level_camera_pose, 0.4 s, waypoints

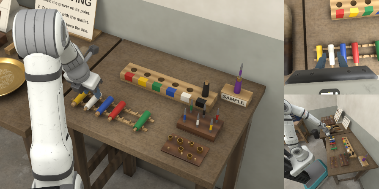R -174 978 1074, 19 92 34, 87 0 -49, 36. Base. Camera 1039, 0 68 74, 100 1 0
R456744518519592534587500451036 B500500500

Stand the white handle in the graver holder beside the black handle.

R456753519520592534587500451036
